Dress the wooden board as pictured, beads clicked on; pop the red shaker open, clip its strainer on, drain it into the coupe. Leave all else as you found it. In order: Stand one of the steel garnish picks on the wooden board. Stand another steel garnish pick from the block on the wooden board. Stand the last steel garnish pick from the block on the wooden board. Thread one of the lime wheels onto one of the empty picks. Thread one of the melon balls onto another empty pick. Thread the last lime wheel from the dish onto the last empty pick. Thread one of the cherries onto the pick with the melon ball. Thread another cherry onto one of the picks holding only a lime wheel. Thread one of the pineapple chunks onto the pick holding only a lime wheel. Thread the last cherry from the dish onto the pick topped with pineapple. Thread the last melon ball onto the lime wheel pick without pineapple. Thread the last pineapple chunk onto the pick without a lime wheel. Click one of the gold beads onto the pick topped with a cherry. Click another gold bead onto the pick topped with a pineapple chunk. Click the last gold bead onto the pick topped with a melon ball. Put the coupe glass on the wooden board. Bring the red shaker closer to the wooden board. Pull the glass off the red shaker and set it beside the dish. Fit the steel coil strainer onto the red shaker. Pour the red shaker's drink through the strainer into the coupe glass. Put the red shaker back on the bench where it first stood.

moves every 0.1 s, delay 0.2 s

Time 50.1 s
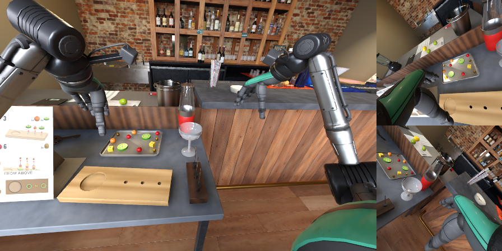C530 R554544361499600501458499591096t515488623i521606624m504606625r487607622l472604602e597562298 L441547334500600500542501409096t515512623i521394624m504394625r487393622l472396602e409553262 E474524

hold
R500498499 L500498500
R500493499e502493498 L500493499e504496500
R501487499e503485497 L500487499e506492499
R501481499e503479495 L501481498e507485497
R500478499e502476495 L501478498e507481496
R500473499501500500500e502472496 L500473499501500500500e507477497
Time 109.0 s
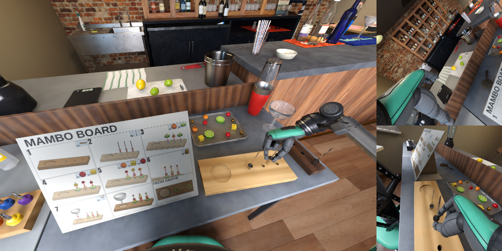C544 R573608317481589459410500543001t515535624i516557626m506544567r490542560l479541554e614569246 L392514306490593535472531409096t515512623i521394624m504394625r487393622l472396602e377523199 E500542

hold
hold
R498504500502500501500
R497508500504500501500
R498508500
R499506500
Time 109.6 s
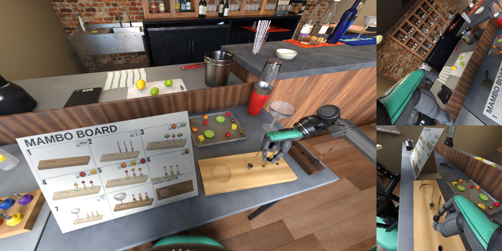C544 R572611318480590461410499544001t515535625i516557626m506544568r490541560l479541554e613571245 L392514306490593535472531409096t515512623i521394624m504394625r487393622l472396602e377523199 E500542

R500504500501500500500
R500501500
hold
hold
R500500500498500501500
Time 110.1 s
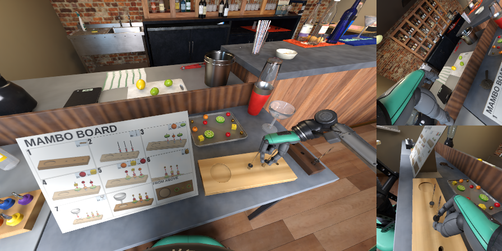C544 R572614318480591463410498544001t515535625i516557626m506544568r490541560l479541554e613572245 L392514306490593535472531409096t515512623i521394624m504394625r487393622l472396602e377523199 E500542

R500500501497500501500
R500501501497500501500
R500502501497500501500
R500502501497500501500
hold
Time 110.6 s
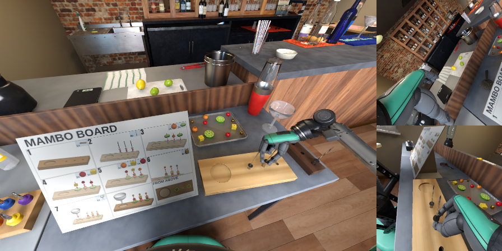C544 R572614318478589460410498544001t515535625i516557626m506544568r490541560l479541554e612572246 L392514306490593535472531409096t515512623i521394624m504394625r487393622l472396602e377523199 E500542

hold
hold
R500504500
R501508500499500501500
R500506500
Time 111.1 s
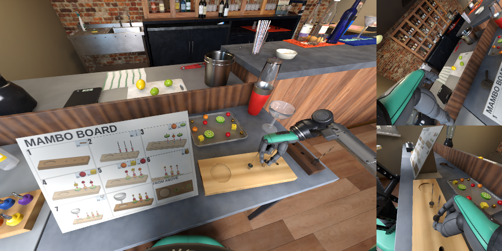C544 R572614318478588458410498544001t515535625i516557626m506544568r490541560l479541554e612573248 L392514306490593535472531409096t515512623i521394624m504394625r487393622l472396602e377523199 E500542

hold
R500500500
hold
Rt501504499i500496499
Rt500501500i500499500
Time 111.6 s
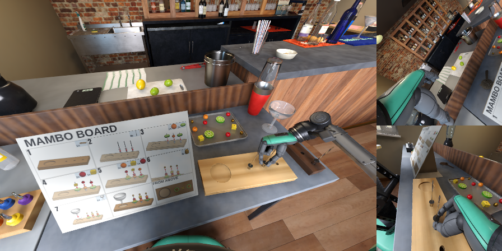C544 R572617318477587457410498544001t515535625i516557626m506544568r490541560l479541554e611574248 L392514306490593535472531409096t515512623i521394624m504394625r487393622l472396602e377523199 E500542

Rt500499500i500501500
Rt500499500i500501500
Rt500498500i500502500
Rt500497500i500503500
Rt500495500i499506500m500500501r500500501l500500501
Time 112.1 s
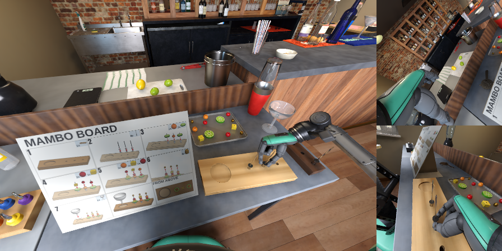C544 R572617318477587457410498544003t515533625i516559626m506544568r490541560l479541554e611574248 L392514306490593535472531409096t515512623i521394624m504394625r487393622l472396602e377523199 E500542

Rt500491499i499509499m500499503r500500502l500499502
Rt500494499m500499504l500499504
Rt500497500r500500502l501498503
Rm500500502r500500502l501499502
Rm500500502l500500502
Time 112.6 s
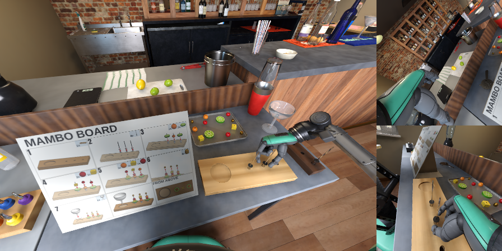C544 R572617318477587457410498544016t515525624i515568625m506543571r490541562l478540557e611574248 L392514306490593535472531409096t515512623i521394624m504394625r487393622l472396602e377523199 E500542

Rr499500502
Rm500501502r499500502
R500498500
R500489500
R500479500r500499501
R500467500
R500459500
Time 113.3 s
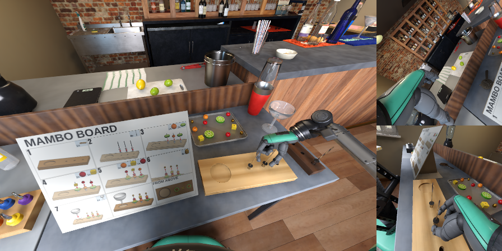C544 R572613318477587457410498544017t515525625i515569625m507544574r490541565l478539560e611573248 L392514306490593535472531409096t515512623i521394624m504394625r487393622l472396602e377523199 E500542

R500455500
R500455500
R504458500500501500500
R509462500501503499500e508484500
R519472500502506499500e510483493
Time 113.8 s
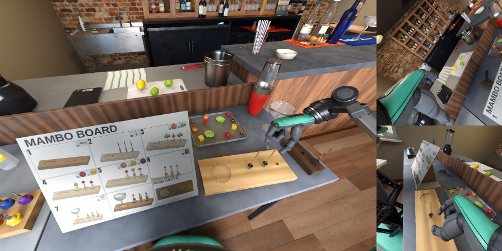C544 R572592318477588458410498544017t515525625i515569625m507544574r490540566l478539560e615567249 L392514306490593535472531409096t515512623i521394624m504394625r487393622l472396602e377523199 E500542

R530482500502509498500e512482486
R542490500503512498500
R551495500504515497500
R555496499505516497500
R555496499505516496500
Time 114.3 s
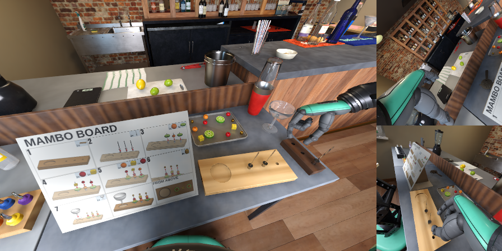C544 R587580318474590466419498558017t515525625i515569625m507544574r490540566l478539560e620558244 L392514306490593535472531409096t515512623i521394624m504394625r487393622l472396602e377523199 E500542

R553497500505515496500
R550499500505514496500
R540505500503512497500
R529512500502509498500
R517517500502505498500
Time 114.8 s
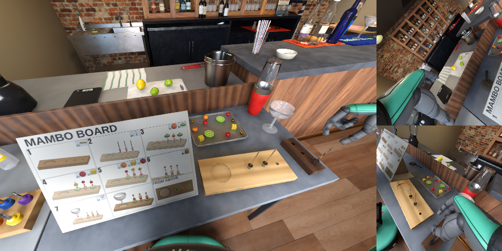C544 R615579318472594482438496579017t515525625i515569625m507544574r490540566l478539560e623555234 L392514306490593535472531409096t515512623i521394624m504394625r487393622l472396602e377523199 E500542

R508518499501503498500
R503512500
hold
R500500500500500500500
hold
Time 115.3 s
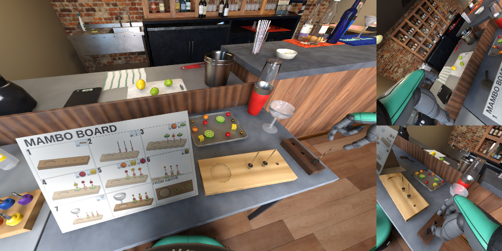C544 R622587318472595486444496583017t515525625i515569625m507544574r490540566l478539560e621559232 L392514306490593535472531409096t515512623i521394624m504394625r487393622l472396602e377523199 E500542

R500501500
R500509499
R501518498
R501529498e497508496
R500537499e496509497
R500539500
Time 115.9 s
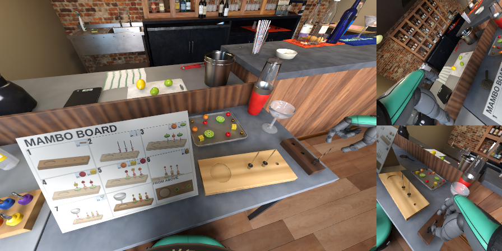C544 R622592318472595486444496583017t515525625i515569625m507544574r490540566l478539560e620562231 L392514306490593535472531409096t515512623i521394624m504394625r487393622l472396602e377523199 E500542

R500535500
R500528500
R500522500
R500517500
R500515500
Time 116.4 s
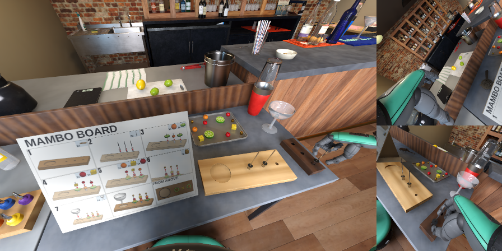C544 R622609318472595486444496583017t515525625i515569625m507544574r490540566l478539560e618566231 L392514306490593535472531409096t515512623i521394624m504394625r487393622l472396602e377523199 E500542

R500508500
R500502500
hold
R500500500
Rt500504500i500498500
Rt500506500i500496500
Ri500496500
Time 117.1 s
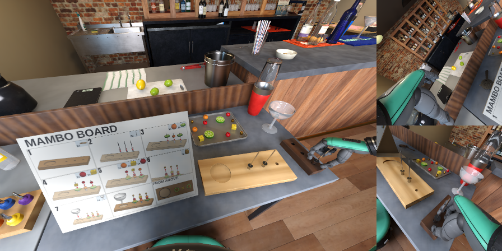C544 R622615318472595486444496583017t515525625i515569625m507544574r490540566l478539560e617569231 L392514306490593535472531409096t515512623i521394624m504394625r487393622l472396602e377523199 E500542

Rt500505500i500495500
Rt500505500i500495500
Rt500505500i500495500
Rt500505500i500495500
Rt500505500i500495500
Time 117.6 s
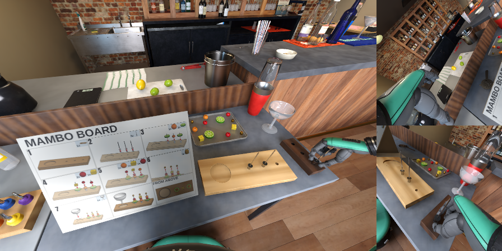C544 R622615318472595486444496583006t515533625i515563625m507544574r490540566l478539560e617569231 L392514306490593535472531409096t515512623i521394624m504394625r487393622l472396602e377523199 E500542

Rt500501500i500499500
Rt501505498i501495498m500500499r500500499l501500499
Rt501508497i502491497m500500497r500500497l501500497
Rt501509497
Ri501491497m500500497r500500497l501500497
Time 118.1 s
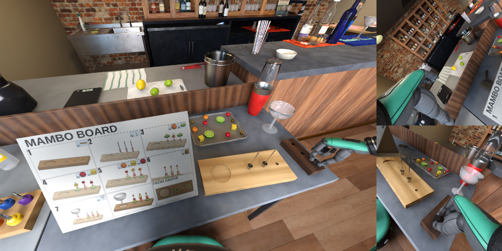C544 R622615318472595486444496583001t515536625i515560626m507544574r490540566l479539560e617569231 L392514306490593535472531409096t515512623i521394624m504394625r487393622l472396602e377523199 E500542

Rt501509497m500500497r500500497l501500497 E498501
Rm500500497 E482502
Rm500500497r500500497l500500498 E453504
Rm500500497r500501497l500500498 E419507
E391509
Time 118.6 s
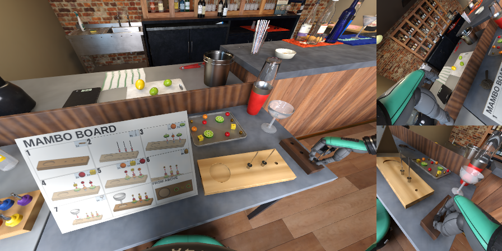C545 R619615322473595485441496581000t515537624i516559625m507544569r490540561l479539555e617568236 L389514302488593535475531408096t515512623i521394624m504394625r487393622l472396602e378523194 E498542

Rm500500497r500501498l500501498 E378511
E384510
Rm500500497r500501498 E407508
E442505
Rm500501498r500501499l500501499
